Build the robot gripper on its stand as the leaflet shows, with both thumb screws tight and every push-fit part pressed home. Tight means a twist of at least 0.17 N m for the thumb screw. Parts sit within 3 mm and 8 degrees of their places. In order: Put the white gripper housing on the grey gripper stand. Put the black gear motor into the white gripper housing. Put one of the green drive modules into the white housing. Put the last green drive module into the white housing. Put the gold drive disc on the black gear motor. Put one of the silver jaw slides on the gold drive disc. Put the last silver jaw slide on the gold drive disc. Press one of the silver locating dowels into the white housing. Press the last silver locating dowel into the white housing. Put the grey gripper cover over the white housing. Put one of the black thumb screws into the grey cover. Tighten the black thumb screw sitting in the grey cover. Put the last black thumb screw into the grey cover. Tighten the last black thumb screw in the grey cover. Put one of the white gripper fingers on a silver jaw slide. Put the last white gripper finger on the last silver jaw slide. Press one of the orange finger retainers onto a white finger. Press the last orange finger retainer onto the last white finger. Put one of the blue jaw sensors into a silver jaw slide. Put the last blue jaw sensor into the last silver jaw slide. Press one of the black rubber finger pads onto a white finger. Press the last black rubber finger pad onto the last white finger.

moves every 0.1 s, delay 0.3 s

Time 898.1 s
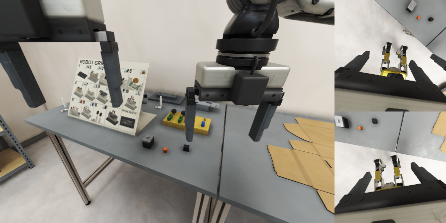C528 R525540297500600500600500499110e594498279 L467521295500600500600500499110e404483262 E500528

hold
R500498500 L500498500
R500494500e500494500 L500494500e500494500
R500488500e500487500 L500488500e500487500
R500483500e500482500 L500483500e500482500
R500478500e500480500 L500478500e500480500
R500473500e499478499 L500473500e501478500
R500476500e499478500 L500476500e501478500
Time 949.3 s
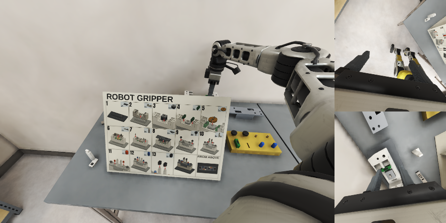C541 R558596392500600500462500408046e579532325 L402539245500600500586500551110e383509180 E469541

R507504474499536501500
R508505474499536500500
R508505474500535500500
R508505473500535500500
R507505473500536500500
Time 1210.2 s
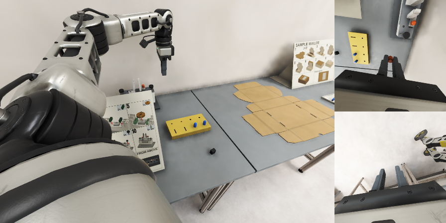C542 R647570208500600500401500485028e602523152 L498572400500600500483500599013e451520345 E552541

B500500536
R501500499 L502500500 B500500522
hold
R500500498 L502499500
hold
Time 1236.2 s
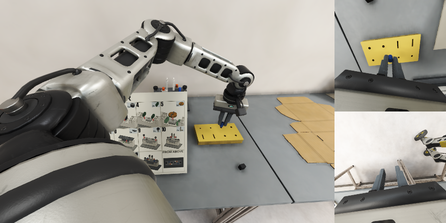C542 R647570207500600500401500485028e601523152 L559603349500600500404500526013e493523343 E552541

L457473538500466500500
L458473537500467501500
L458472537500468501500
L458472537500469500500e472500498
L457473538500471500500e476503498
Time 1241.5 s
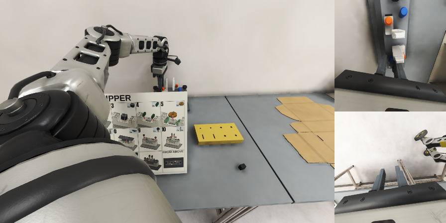C542 R647570207500600500401500485028e601523151 L494596408500600500476500403019e457527347 E552541

hold
L500492499
L499483499e498491499
L496475497500501499500e493487499
L491474495500504500518e486491497
L480485491500508500500
L469499486499512500500
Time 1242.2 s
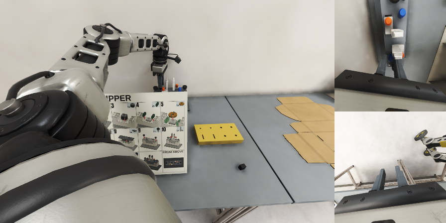C542 R647570207500600500401500485028e601523152 L493592408500600500476500403020e457525347 E552541

L460515483499514500500
L459529482500515500500
L466542485500513500500
L476549489500509500500
L487548494500505500500
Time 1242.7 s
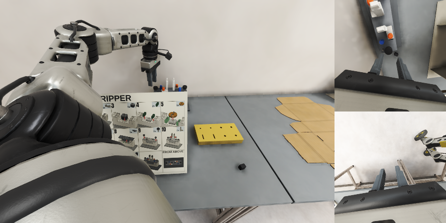C542 R647570207500600500401500485028e601523152 L480588402500600500460500408038e441526343 E552541

L494541497
L499530500
L500520500
L500509500
hold
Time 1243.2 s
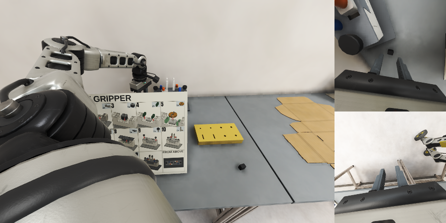C542 R647570207500600500401500485028e601523152 L469612397500600500447500415038e434532340 E552541

L500500500
hold
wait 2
L499506500500501501500
Re500500499 L499512500e503506501
L499513500
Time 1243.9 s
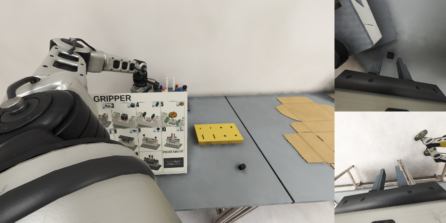C542 R647570207500600500401500485028e601523152 L469617397500600500447500415038e436532341 E552541

L499511500
L501508500
L500506500
L500503500
hold
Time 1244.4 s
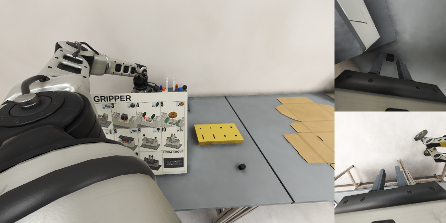C542 R647570207500600500401500485028e601523152 L469622397499600500446500416038e437534341 E552541

hold
L500500500500500500462
hold
hold
hold
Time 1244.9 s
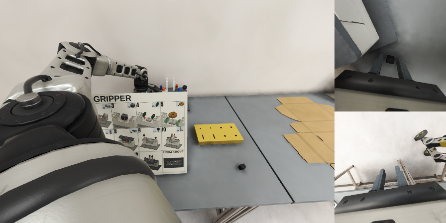C542 R647570207500600500401500485028e601523152 L469624397499600500446500416037e438535342 E552541

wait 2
L500491500
L500480500
L500465500
L501454500
L506446501500497500500
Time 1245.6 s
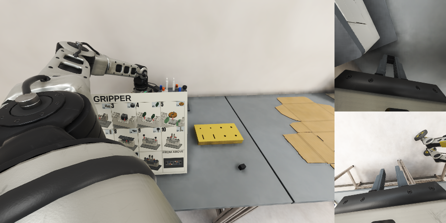C542 R647570207500600500401500485028e601523152 L469621397499600500446500416019e437534341 E552541

L513443503500494500500
L524447506500488500500
L536453508499482500500
L545462511499479500500
L549469512500478500500e543483516
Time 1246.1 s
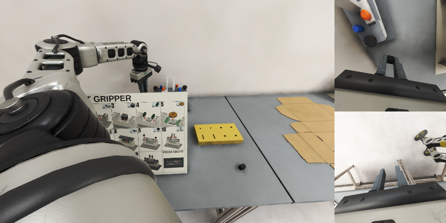C542 R647570207500600500401500485028e601523152 L472594398500600501452501412019e431531338 E552541

L545477510500478500500e541485512
L538484509501480500500e537490509
L526496506501485500500e527494506
L515503504500491500500e517498503
L507504502500496499500
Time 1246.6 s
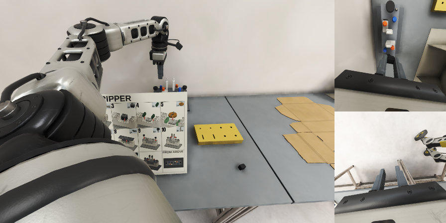C542 R647571207500600500401500485028e601523152 L496577403500600500490500400019e450524346 E552541

hold
hold
hold
L499502500500498501500
L499503500500495501500
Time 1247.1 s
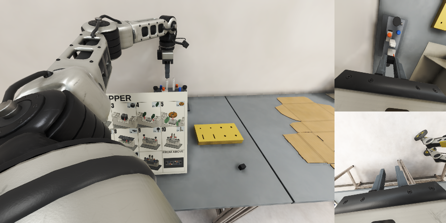C542 R647570207500600500401500485028e601523152 L502577405500600500502500400019e458523347 E552541

L499504500
L500505500
L500505500
L500504500
hold
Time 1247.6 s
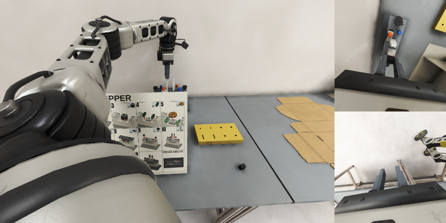C542 R647570207500600500401500485028e601523152 L502579405499600500507500400020e458523347 E552541

hold
hold
L500504500500501500500
L500508500500502500500
L500509500
L500509500
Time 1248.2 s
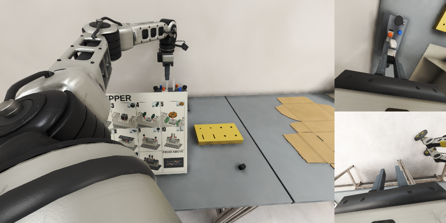C542 R647570207500600500401500485028e601523152 L502580405499600500506500400020e458524347 E552541

L499511500
L499512500
L499512499
hold
hold
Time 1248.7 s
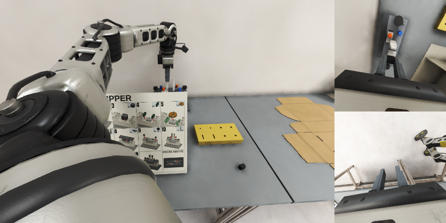C541 R647571207500600500401500485028e601523152 L502582405500600501505501400020e459525348 E552541

L498506499
L498502499498500501510
L499501500
L500500500500500500500
hold
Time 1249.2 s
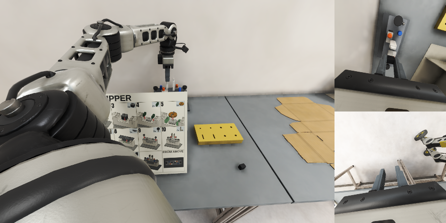C542 R647571207500600500401500485028e601523152 L502582405500600501504501400020e458525347 E552541

hold
hold
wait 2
L500491500
L501483499500501500500
L505481493500504500500
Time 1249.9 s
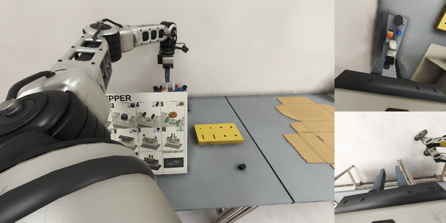C542 R647570207500600500401500485028e601523152 L502582404499600500504500400030e458525347 E552541

L511484484500507500500
L521497472500512500500
L529510461500517500500
L533518455499518500500
L535521453499517500508
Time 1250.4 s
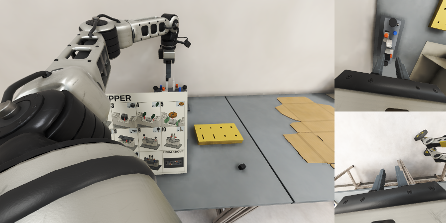C542 R647570207500600500401500485028e601523152 L504575401499600501499501400030e457522347 E552541

L536522451499517500500e510500502
L536521450499518500500
L536521451500517500500
L536522452500517500500
L536521451499519499500
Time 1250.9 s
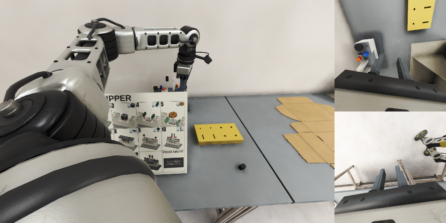C542 R647570207500600500401500485028e601523152 L522584377499600501467500406038e457524347 E552541

L536521451499520499500
L536521452499521499500e537503499
L536521452499521500500
L536521451500521500500
L535522451500521500500
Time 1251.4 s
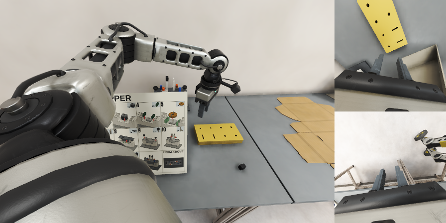C542 R647570207500600500401500485028e601523152 L541595350499600501437500423038e471526348 E552541

L535521452500521499500
L535520454499521499500
L531520460499518499500e540509482
L524519467500515500500e534509482
L515517479500510500500
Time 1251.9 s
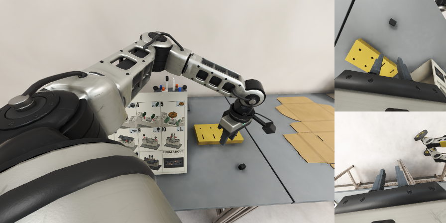C542 R647570207500600500401500485028e601523152 L560607323499600501411500454038e495530343 E552541

L508515489500505500500
L504508496500502499500
L501503499
hold
hold
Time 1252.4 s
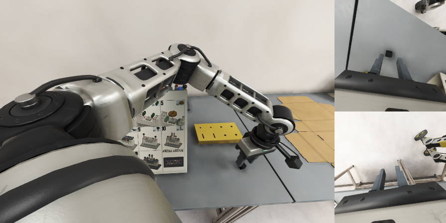C542 R647569207500600500401500485028e601523152 L571616308499600500403499476038e510535335 E552541

L501506501
L502512502500499500500
L501513501
L500510501
L500508500
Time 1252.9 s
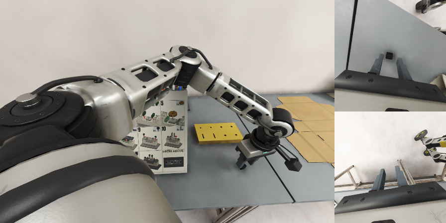C542 R647569207500600500401500485028e601523152 L572617308500600500403500477038e510536335 E552541

L500506500
hold
hold
L500500500500500500462
hold
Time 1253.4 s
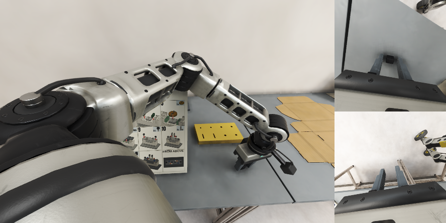C542 R647569207500600500401500485028e601523152 L572623308500600500403500476038e511539334 E552541

hold
hold
hold
hold
L499491502500501500500
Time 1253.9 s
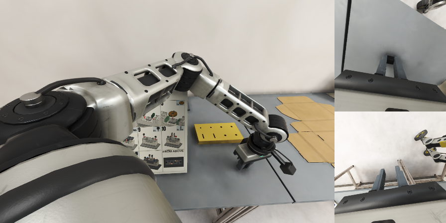C542 R647569207500600500401500485028e601523152 L572623308500600500403500476019e511539334 E552541

L496481506500504500500
L488474519500512500500
L479472532500519500500
L472473543499524500500
L468476548500528500500
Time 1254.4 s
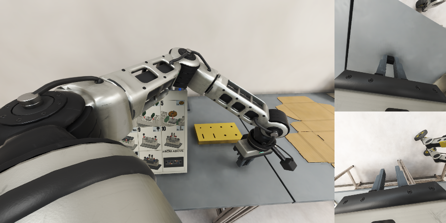C542 R647569207500600500401500485028e601523152 L571618310500600500402500481019e510537335 E552541

L467478550500529501500
L468478550500529501500
L468478551500529500500e462488507
L467478551500529500500e463491505
L467477550500527500500e467495503
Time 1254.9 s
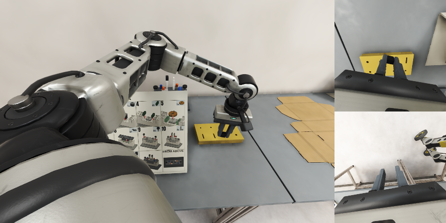C542 R647569207500600500401500485028e601523152 L555604335500600500404500529019e489529345 E552541

L467477550500525500500e470495501
L467478550500524501500e474496499
L467477550501524501500e480496499
L467478550501524500500e484497499
L468478550500523500500
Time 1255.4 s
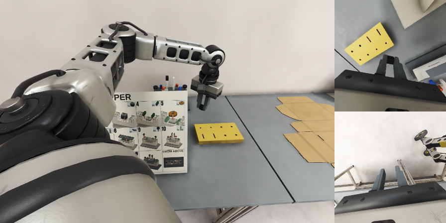C542 R647569207500600500401500485028e601523152 L537592363500600499430501571019e469525348 E552541

L468478550500524500500
L469478549501524500500
L472482543501523501500
L477487536501521501500
L484497526501515500500
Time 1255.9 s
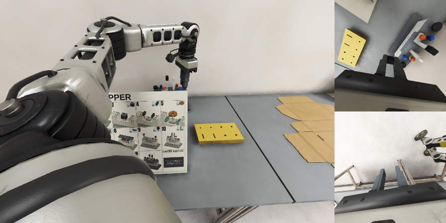C542 R647569207500600500401500485028e601523152 L520579390501600499468501595019e461524347 E552541

L491505515500509500500
L496506507500505501500
hold
L500500500501500500500
hold
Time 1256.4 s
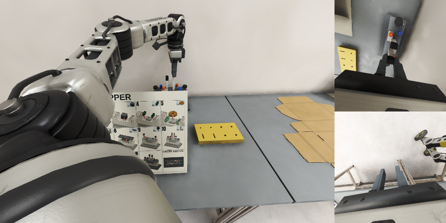C542 R647569207500600500401500485028e601523152 L510576405500600499495501600019e466523348 E552541

hold
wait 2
L501500500
L502500500
hold
hold
